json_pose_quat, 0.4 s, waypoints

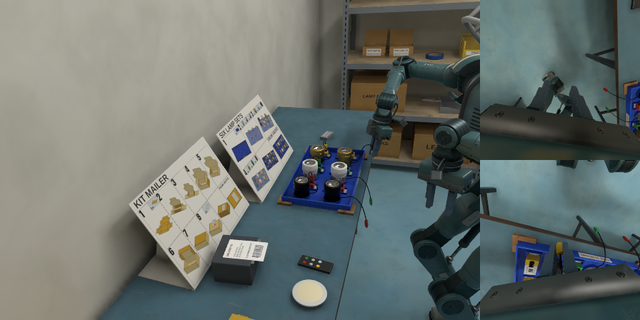R 378 -197 863, 18 9 -98, -28 96 4, 12. L 310 335 979, 0 0 -100, 70 -71 0, 39. Base. Camera 656 1213 1605, 16 -87 -47, -99 -13 -10
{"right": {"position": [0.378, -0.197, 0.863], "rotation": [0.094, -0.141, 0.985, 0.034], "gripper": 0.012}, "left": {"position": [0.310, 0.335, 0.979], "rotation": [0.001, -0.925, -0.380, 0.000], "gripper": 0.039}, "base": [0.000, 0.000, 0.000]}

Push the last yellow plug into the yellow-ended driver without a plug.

{"right": {"position": [0.405, -0.221, 0.884], "rotation": [0.109, -0.353, 0.927, 0.061], "gripper": 0.000}}
